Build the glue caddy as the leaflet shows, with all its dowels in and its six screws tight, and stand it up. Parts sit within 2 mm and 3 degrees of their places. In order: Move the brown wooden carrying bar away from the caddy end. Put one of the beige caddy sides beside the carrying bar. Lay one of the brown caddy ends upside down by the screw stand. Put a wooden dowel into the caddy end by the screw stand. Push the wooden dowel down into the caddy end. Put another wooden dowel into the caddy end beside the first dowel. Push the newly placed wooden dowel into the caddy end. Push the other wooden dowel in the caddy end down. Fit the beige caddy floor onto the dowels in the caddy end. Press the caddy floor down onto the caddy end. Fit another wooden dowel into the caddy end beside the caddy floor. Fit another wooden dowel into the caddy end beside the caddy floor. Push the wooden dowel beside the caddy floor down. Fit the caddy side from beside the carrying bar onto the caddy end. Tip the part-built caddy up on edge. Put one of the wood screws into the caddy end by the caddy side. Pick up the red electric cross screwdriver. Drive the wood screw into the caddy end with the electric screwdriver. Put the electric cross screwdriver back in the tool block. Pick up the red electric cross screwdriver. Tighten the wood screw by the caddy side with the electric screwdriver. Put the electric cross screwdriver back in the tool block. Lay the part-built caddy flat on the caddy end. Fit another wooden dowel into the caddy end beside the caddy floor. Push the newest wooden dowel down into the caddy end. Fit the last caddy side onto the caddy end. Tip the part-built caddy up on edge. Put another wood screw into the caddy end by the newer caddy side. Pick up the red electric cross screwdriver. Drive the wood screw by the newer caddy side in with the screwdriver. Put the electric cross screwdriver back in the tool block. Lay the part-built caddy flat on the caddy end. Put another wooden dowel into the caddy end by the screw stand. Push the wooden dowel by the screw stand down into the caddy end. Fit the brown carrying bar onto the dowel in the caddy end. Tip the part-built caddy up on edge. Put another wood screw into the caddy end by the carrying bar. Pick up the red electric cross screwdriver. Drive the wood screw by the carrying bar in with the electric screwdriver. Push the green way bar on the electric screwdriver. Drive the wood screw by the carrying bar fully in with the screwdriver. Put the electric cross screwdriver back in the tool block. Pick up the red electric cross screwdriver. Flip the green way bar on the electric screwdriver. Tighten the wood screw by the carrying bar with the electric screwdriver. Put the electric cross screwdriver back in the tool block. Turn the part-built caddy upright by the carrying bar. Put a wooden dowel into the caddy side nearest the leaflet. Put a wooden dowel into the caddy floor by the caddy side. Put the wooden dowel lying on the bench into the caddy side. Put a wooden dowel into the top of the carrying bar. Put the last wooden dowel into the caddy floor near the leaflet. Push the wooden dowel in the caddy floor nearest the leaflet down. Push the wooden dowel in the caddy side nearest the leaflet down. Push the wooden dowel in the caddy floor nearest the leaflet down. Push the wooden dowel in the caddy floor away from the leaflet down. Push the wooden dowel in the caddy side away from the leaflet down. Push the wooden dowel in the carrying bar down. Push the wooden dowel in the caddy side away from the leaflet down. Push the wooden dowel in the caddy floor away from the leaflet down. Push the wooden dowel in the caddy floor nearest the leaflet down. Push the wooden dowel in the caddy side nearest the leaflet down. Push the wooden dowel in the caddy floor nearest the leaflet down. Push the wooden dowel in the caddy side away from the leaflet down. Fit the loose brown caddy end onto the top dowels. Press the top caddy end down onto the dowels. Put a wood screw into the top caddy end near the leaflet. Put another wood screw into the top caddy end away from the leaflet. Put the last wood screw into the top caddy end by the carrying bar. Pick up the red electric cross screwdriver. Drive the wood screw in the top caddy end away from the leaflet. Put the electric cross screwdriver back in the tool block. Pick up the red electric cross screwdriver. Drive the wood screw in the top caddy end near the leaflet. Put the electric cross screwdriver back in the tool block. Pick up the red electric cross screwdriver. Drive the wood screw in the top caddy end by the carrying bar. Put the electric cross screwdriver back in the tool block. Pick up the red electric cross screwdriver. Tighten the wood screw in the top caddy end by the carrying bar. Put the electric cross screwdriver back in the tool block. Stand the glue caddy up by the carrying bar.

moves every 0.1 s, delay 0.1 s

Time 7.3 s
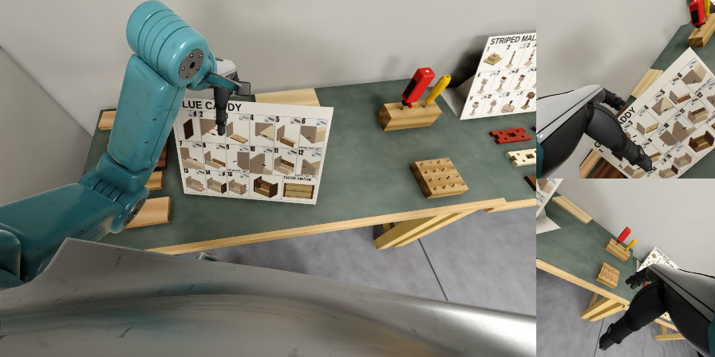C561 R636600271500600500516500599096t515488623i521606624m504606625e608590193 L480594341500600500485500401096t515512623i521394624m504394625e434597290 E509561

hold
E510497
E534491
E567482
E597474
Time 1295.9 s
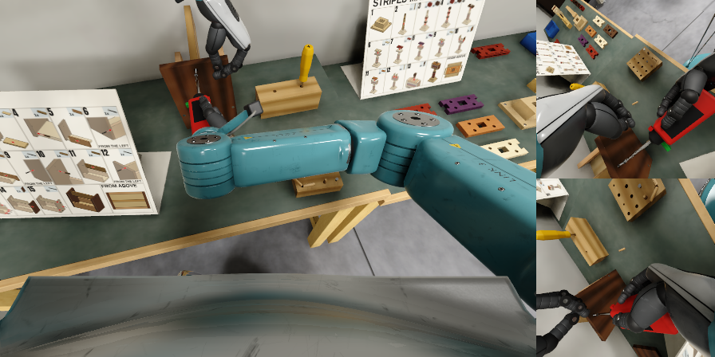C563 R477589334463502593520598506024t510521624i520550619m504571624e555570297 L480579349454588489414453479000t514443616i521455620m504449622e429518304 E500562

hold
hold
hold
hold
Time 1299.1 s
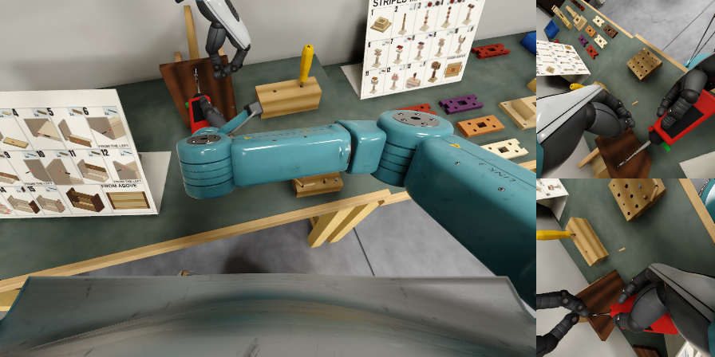C563 R477589334463502593520598506024t510521624i520550619m504571624e555570297 L480579349454588489414453479000t514443616i521455620m504449622e429518304 E500562

hold
hold
hold
hold
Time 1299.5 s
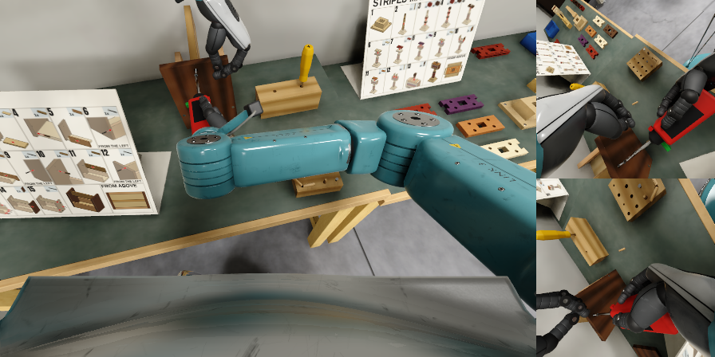C563 R477589334463502593520598506024t510521624i520550619m504571624e555570297 L480579349454588489414453479000t514443616i521455620m504449622e429518304 E500562

hold
hold
hold
hold
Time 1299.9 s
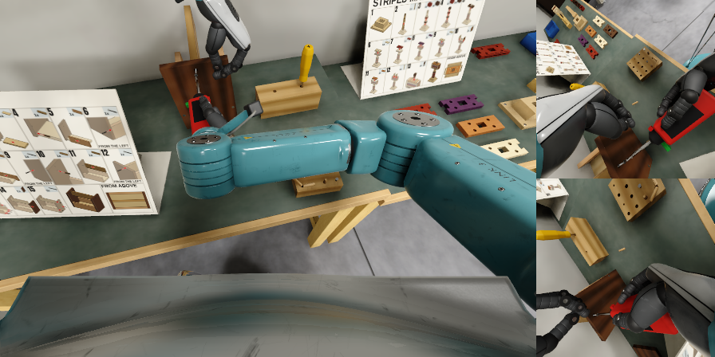C563 R477589334463502593520598506024t510521624i520550619m504571624e555570297 L480579349454588489414453479000t514443616i521455620m504449622e429518304 E500562

hold
hold
hold
Rt510548478i500493496
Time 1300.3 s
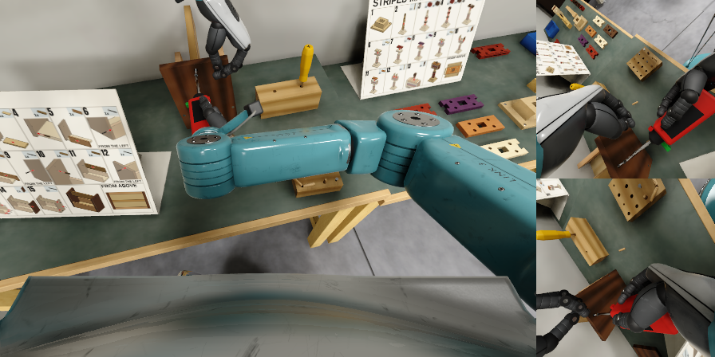C563 R477589334463502593520598506024t510521624i520549619m504571624e555570297 L480579349454588489414453479000t514443616i521455620m504449622e429518304 E500562

hold
hold
R499503509
hold
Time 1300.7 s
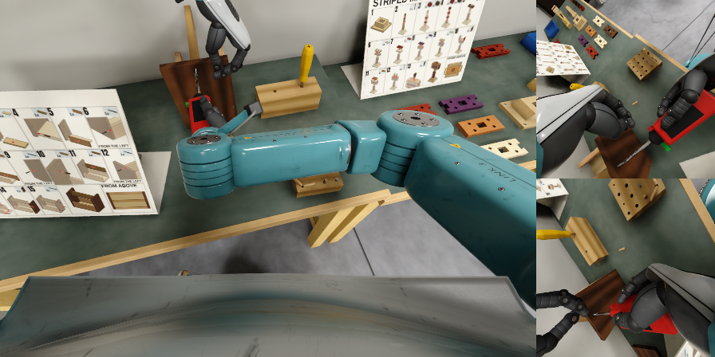C563 R477589334463502593520598507024t512521624i521549619m504571624e555570297 L480579349454588489414453479000t514443616i521455620m504449622e429518304 E500562

hold
hold
hold
hold
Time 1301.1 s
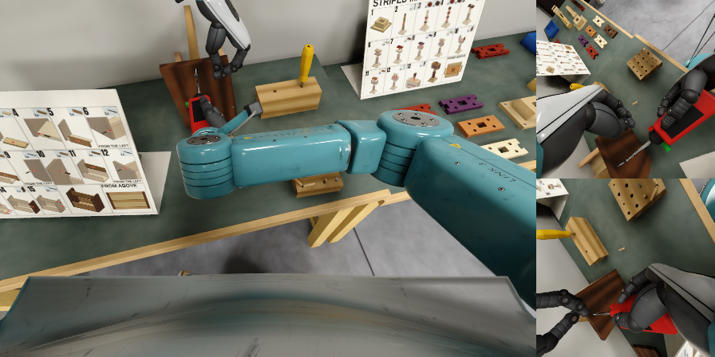C563 R477589334463501593520598507024t512521624i521549619m504571624e555570297 L480579349454588489414453479000t514443616i521455620m504449622e429518304 E500562

hold
hold
hold
hold
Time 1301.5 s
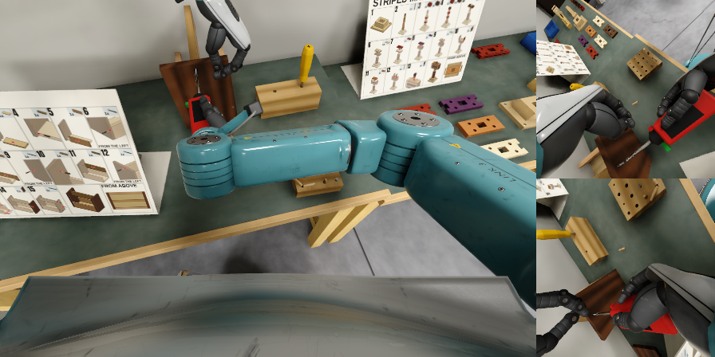C563 R477589334463501593520598507024t512521624i521549619m504571624e555570297 L480579349454588489414453479000t514443616i521455620m504449622e429518304 E500562

hold
hold
hold
hold
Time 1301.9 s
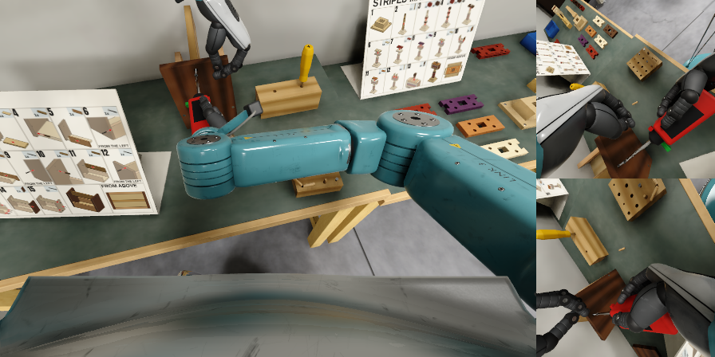C563 R477589334463501593520598507024t512521624i521549619m504571624e555570297 L480579349454588489414453479000t514443616i521455620m504449622e429518304 E500562

hold
hold
hold
hold
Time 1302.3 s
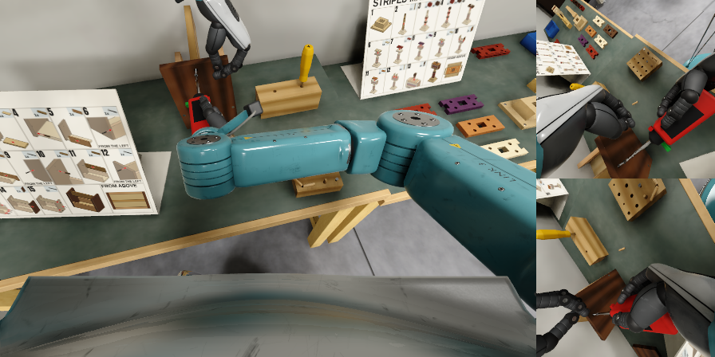C563 R477589334463501593520598507024t512521624i521549619m504571624e555570297 L480579349454588489414453479000t514443616i521455620m504449622e429518304 E500562

hold
hold
hold
hold
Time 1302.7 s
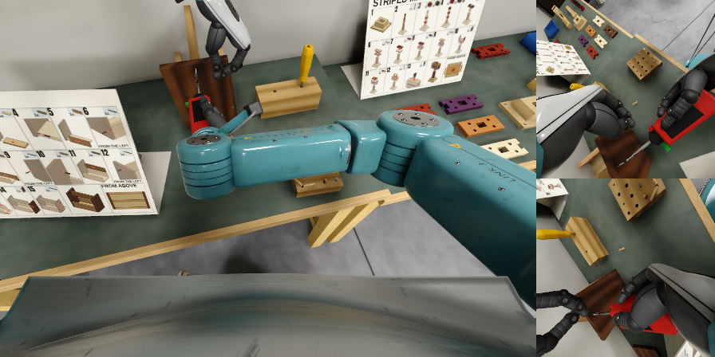C563 R477589334463501593520598507024t512521624i521549619m504571624e555570297 L480579349454588489414453479000t514443616i521455620m504449622e429518304 E500562

hold
hold
hold
hold
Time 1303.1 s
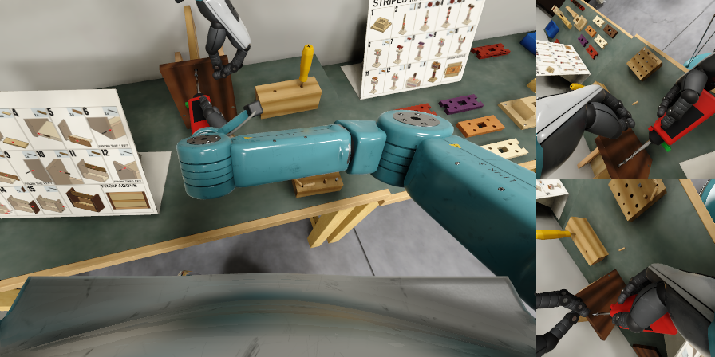C563 R477589334463501593520598507024t512521624i521549619m504571624e555570297 L480579349454588489414453479000t514443616i521455620m504449622e429518304 E500562

hold
hold
hold
hold
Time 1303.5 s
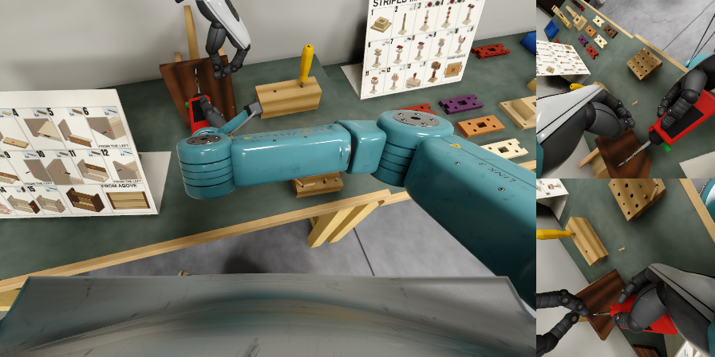C563 R477589334463501593520598507024t512521624i521549619m504571624e555570297 L480579349454588489414453479000t514443616i521455620m504449622e429518304 E500562

hold
hold
hold
hold
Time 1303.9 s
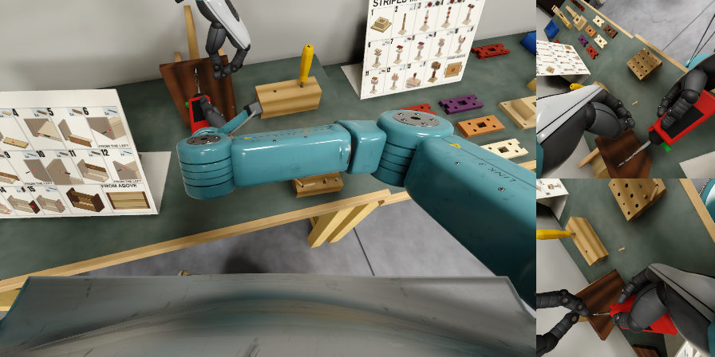C563 R477589334463501593520598507024t512521624i521549619m504571624e555570297 L480579349454588489414453479000t514443616i521455620m504449622e429518304 E500562

hold
hold
hold
hold
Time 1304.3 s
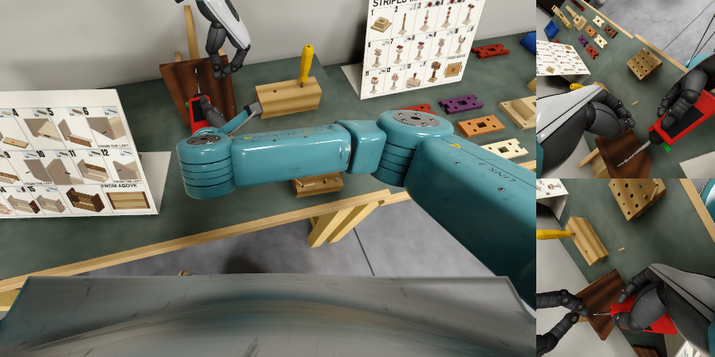C563 R477589334463501593520598507024t512521624i521549619m504571624e555570297 L480579349454588489414453479000t514443616i521455620m504449622e429518304 E500562

hold
hold
hold
hold
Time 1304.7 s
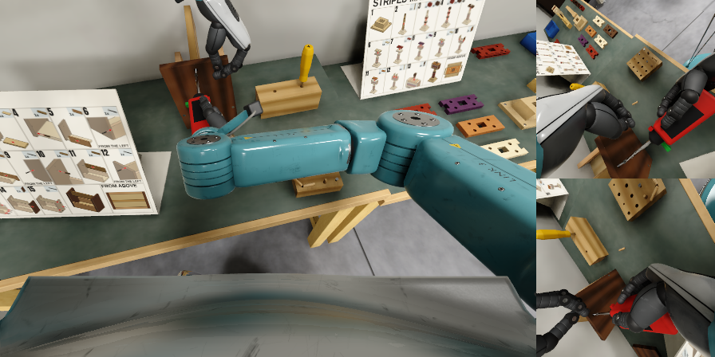C563 R477589334463501593520598507024t512521624i521549619m504571624e555570297 L480579349454588489414453479000t514443616i521455620m504449622e429518304 E500562

hold
hold
hold
hold
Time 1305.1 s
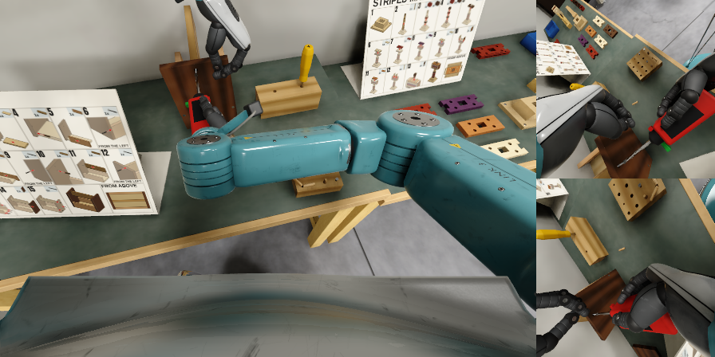C563 R477589334463501593520598507024t512521624i521549619m504571624e555570297 L480579349454588489414453479000t514443616i521455620m504449622e429518304 E500562

hold
hold
hold
hold
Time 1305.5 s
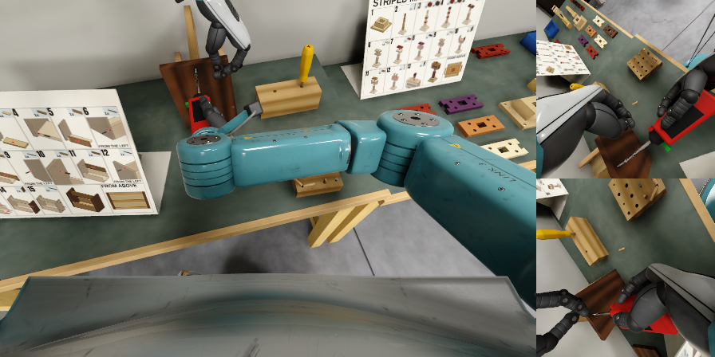C563 R477589334463501593520598507024t512521624i521549619m504571624e555570297 L480579349454588489414453479000t514443616i521455620m504449622e429518304 E500562

hold
hold
hold
hold
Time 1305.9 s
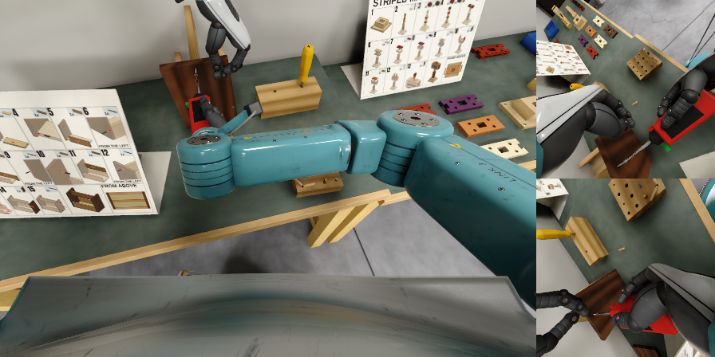C563 R477589334463501593520598507024t512521624i521549619m504571624e555570297 L480579349454588489414453479000t514443616i521455620m504449622e429518304 E500562

hold
hold
hold
hold
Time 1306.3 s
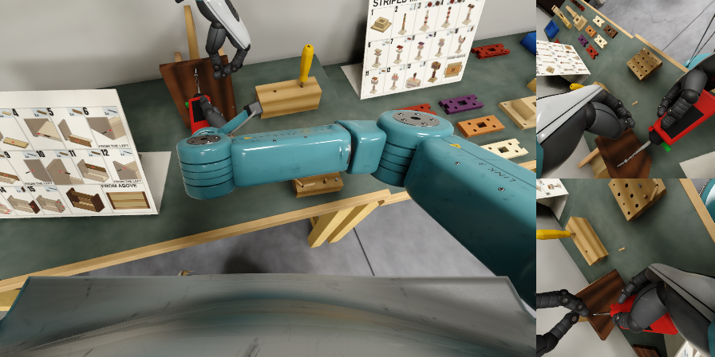C563 R477589334463501593520598507024t512521624i521549619m504571624e555570297 L480579349454588489414453479000t514443616i521455620m504449622e429518304 E500562

hold
hold
hold
hold
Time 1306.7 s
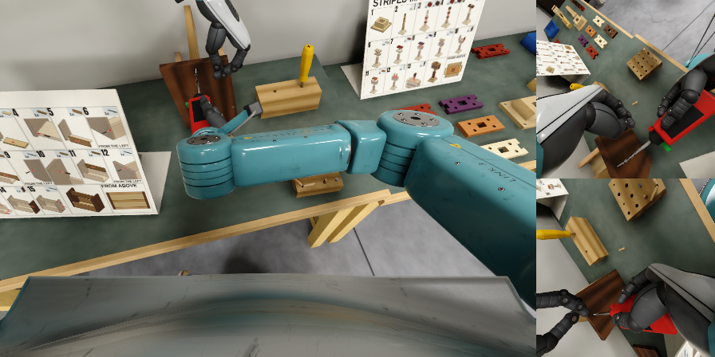C563 R477589334463501593520598507024t512521624i521549619m504571624e555570297 L480579349454588489414453479000t514443616i521455620m504449622e429518304 E500562

hold
hold
hold
hold
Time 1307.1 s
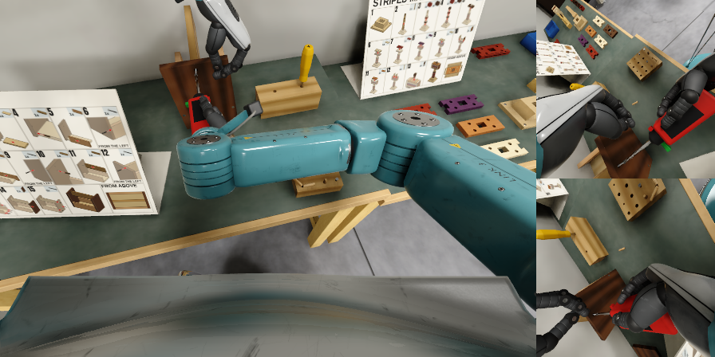C563 R477589334462501593520598507024t512521624i521549619m504571624e555570297 L480579349454588489414453479000t514443616i521455620m504449622e429518304 E500562

hold
hold
hold
hold
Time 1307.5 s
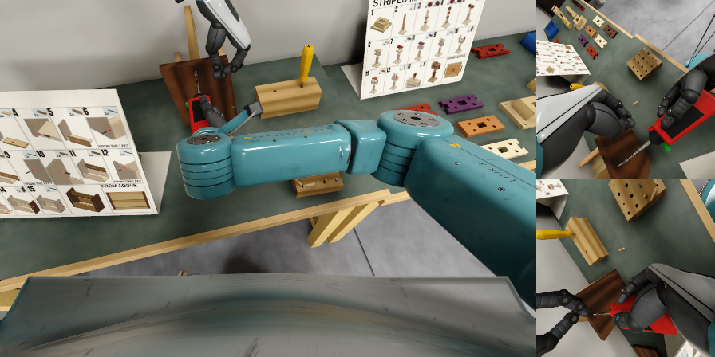C563 R477589334463501593520598507024t512521624i521549619m504571624e555570297 L480579349454588489414453479000t514443616i521455620m504449622e429518304 E500562

hold
hold
hold
hold
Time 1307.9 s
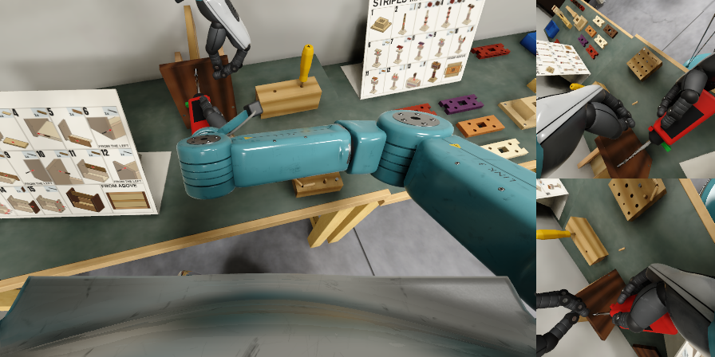C563 R477589334463501593520598507024t512521624i521549619m504571624e555570297 L480579349454588489414453479000t514443616i521455620m504449622e429518304 E500562

hold
hold
hold
hold
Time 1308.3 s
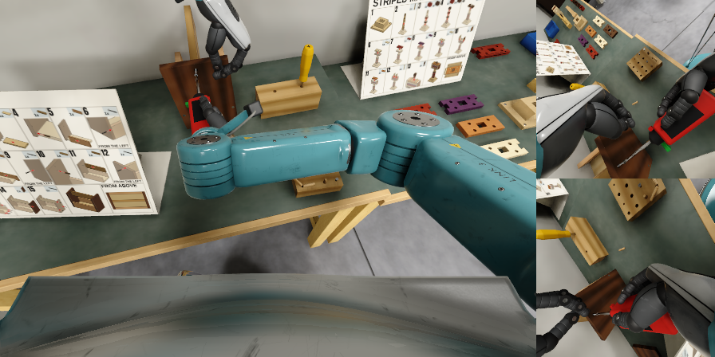C563 R477589334463501593520598507024t512521624i521549619m504571624e555570297 L480579349454588489414453479000t514443616i521455620m504449622e429518304 E500562

hold
hold
hold
hold
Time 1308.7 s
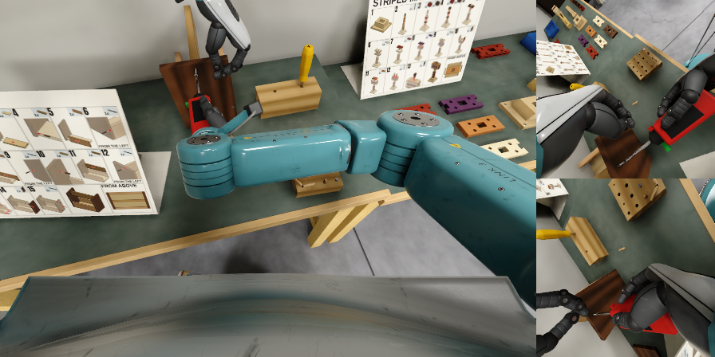C563 R477589334463501593520598507024t512521624i521549619m504571624e555570297 L480579349454588489414453479000t514443616i521455620m504449622e429518304 E500562

hold
hold
hold
hold
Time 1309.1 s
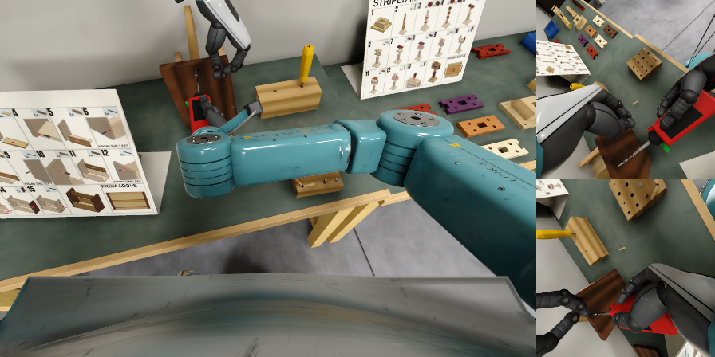C563 R477589334463501593520598507023t512521624i521549618m504571624e555570297 L480579349454588489414453479000t514443616i521455620m504449622e429518304 E500562

hold
R499503509
hold
hold
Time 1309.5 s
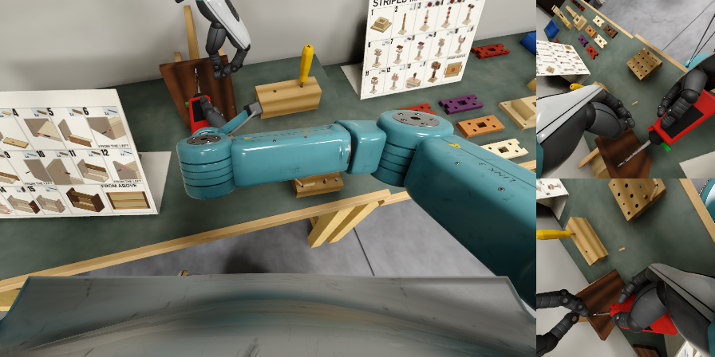C563 R477589334463501593520598507023t512521624i521549618m504571624e555570297 L480579349454588489414453479000t514443616i521455620m504449622e429518304 E500562

hold
hold
hold
hold
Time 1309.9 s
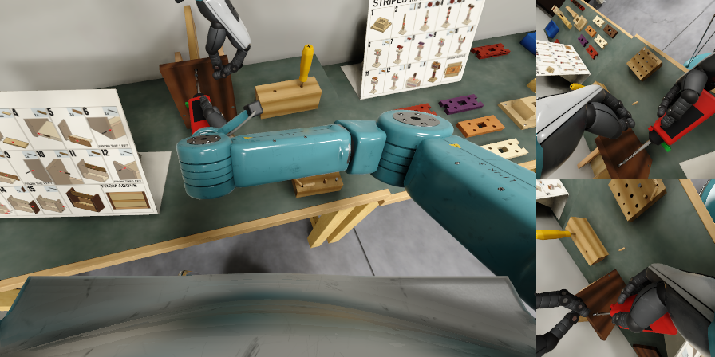C563 R477589334463501593520598507023t512521624i521549618m504571624e555570297 L480579349454588489414453479000t514443616i521455620m504449622e429518304 E500562

hold
hold
hold
hold
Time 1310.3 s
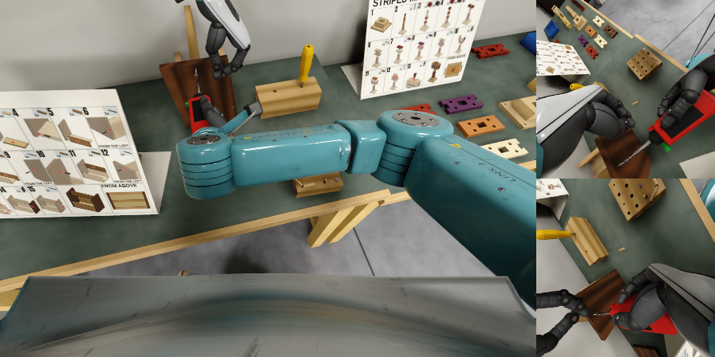C563 R477589334463501593520598507023t512521624i521549618m504571624e555570297 L480579349454588489414453479000t514443616i521455620m504449622e429518304 E500562

hold
hold
hold
hold
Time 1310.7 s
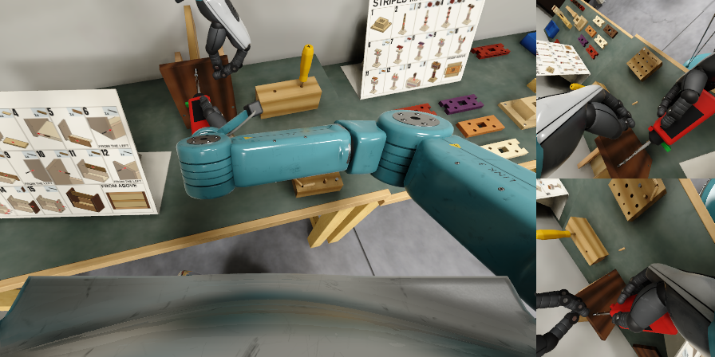C563 R477589334463501593520598507023t512521624i521549618m504571624e555570297 L480579349454588489414453479000t514443616i521455620m504449622e429518304 E500562

hold
hold
hold
hold
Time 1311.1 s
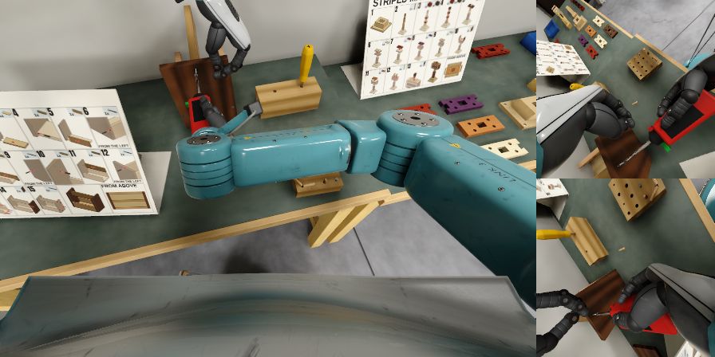C563 R477589334463501593520598507023t512521624i521549618m504571624e555570297 L480579349454588489414453479000t514443616i521455620m504449622e429518304 E500562

hold
hold
hold
hold
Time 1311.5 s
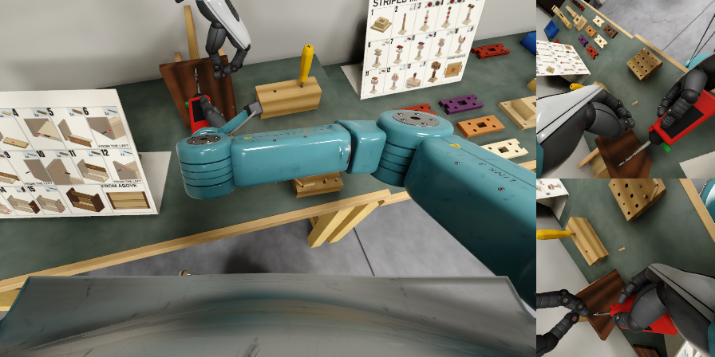C563 R477589334463501593520598507023t512521624i521549618m504571624e555570297 L480579349454588489414453479000t514443616i521455620m504449622e429518304 E500562

hold
hold
hold
hold
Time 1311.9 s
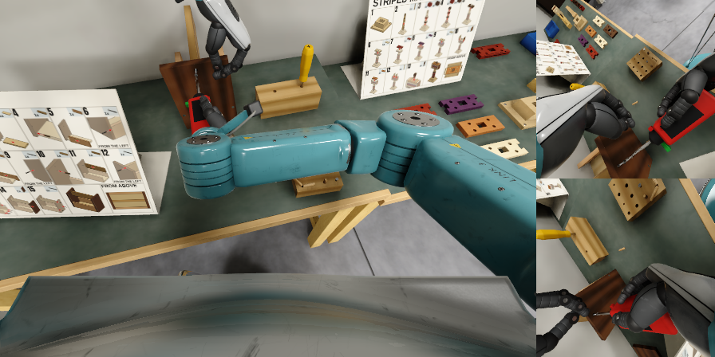C563 R477589334463501593520598507023t512521624i521549618m504571624e555570297 L480579349454588489414453479000t514443616i521455620m504449622e429518304 E500562

hold
hold
hold
hold
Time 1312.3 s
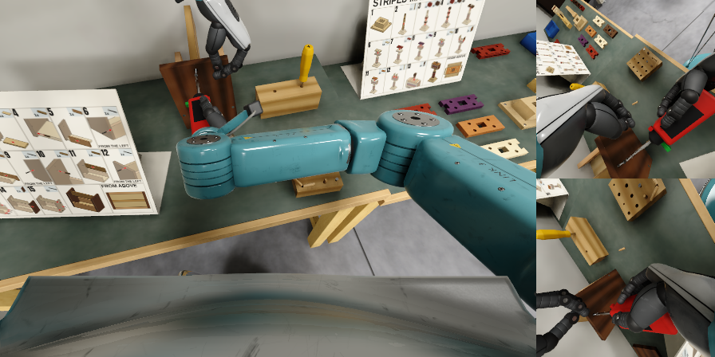C563 R477589334463501593520598507023t512521624i521549618m504571624e555570297 L480579349454588489414453479000t514443616i521455620m504449622e429518304 E500562

hold
hold
hold
hold
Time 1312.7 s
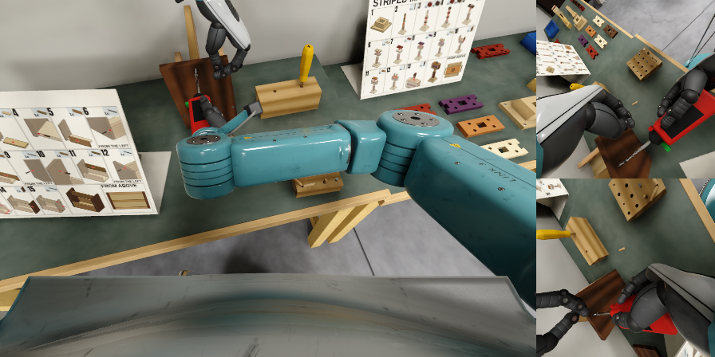C563 R477589334463501593520598507023t512521624i521549618m504571624e555570297 L480579349454588489414453479000t514443616i521455620m504449622e429518304 E500562

hold
hold
hold
hold
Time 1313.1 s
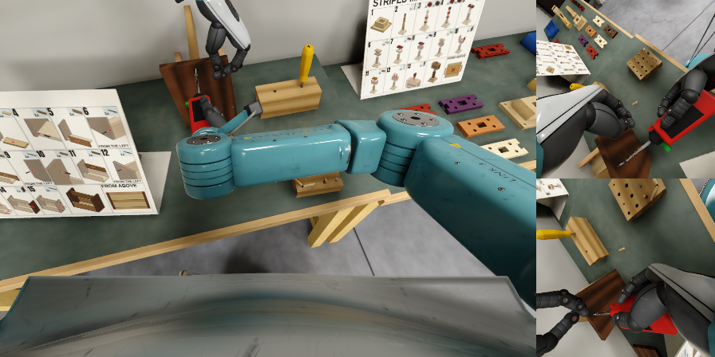C563 R477589334463501593520598507023t512521624i521549618m504571624e555570297 L480579349454588489414453479000t514443616i521455620m504449622e429518304 E500562

hold
hold
hold
hold
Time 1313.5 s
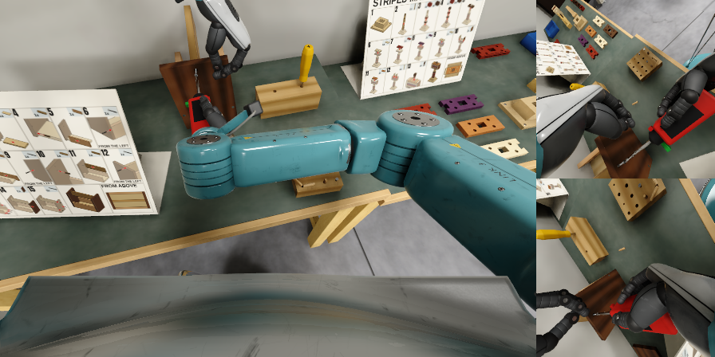C563 R477589334463501593520598507023t512521624i521549618m504571624e555570297 L480579349454588489414453479000t514443616i521455620m504449622e429518304 E500562

hold
hold
hold
hold
